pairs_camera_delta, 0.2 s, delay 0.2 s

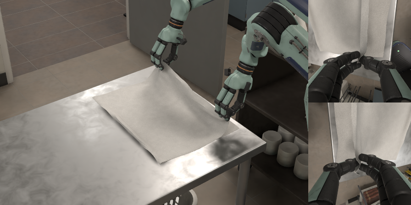R 29 -158 2180, -32 88 34, -75 -2 -66, 0, tips 0 -9 174, 15 6 173, -15 7 173. L 264 46 1889, -32 89 34, 76 2 65, 0, tips 0 8 174, 15 -7 174, -15 -5 173. Camera 1191, 0 -82 -57

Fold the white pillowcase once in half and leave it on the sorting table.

R: position x=+14 y=+13 z=+22 rotation rx=-0.2 ry=-0.1 rz=+0.1 thumb thumb_x=+0 thumb_y=+9 thumb_z=-4 index index_x=+0 index_y=-8 index_z=-4 middle middle_x=+0 middle_y=-9 middle_z=-4 | L: position x=+16 y=+12 z=+20 rotation rx=+0.2 ry=+0.1 rz=+0.0 thumb thumb_x=+0 thumb_y=-9 thumb_z=-3 index index_x=+0 index_y=+9 index_z=-4 middle middle_x=+0 middle_y=+7 middle_z=-3
